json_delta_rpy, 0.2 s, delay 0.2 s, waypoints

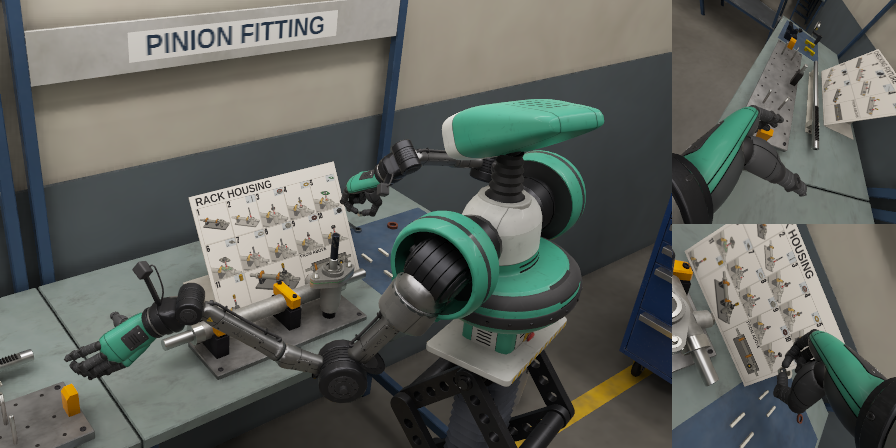R 425 -99 203, 7 -22 -97, 96 28 1, 3, tips 17 33 107, 18 57 109, 6 45 62, -10 42 56, -22 42 51. L 524 608 163, 88 -3 -48, 13 -95 30, 96, tips 15 12 123, 21 -106 124, 4 -106 125, -13 -107 122, -28 -104 102. Base. Camera -492 1260 1091, 51 -71 -49, -78 -62 8

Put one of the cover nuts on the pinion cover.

{"right": {"position": {"x": -21.5, "y": 103.4, "z": 31.9}, "rotation": {"roll": 0.0, "pitch": 0.2, "yaw": -0.9}, "grip": 0.00, "thumb": {"thumb_x": 0.4, "thumb_y": 6.3, "thumb_z": -3.2}, "index": {"index_x": 1.5, "index_y": -7.6, "index_z": -4.1}, "middle": {"middle_x": 0.0, "middle_y": 0.0, "middle_z": -0.1}, "ring": {"ring_x": -0.1, "ring_y": 0.2, "ring_z": -0.1}, "little": {"little_x": 0.7, "little_y": -0.7, "little_z": 0.8}}, "left": {"position": {"x": 0.0, "y": -0.8, "z": -0.1}, "rotation": {"roll": 0.0, "pitch": 0.0, "yaw": -0.1}, "index": {"index_x": 0.0, "index_y": 0.1, "index_z": 0.0}, "middle": {"middle_x": 0.0, "middle_y": 0.1, "middle_z": 0.0}}, "base": {"forward": 0.1, "left": -0.4, "turn_left": 0.0}}
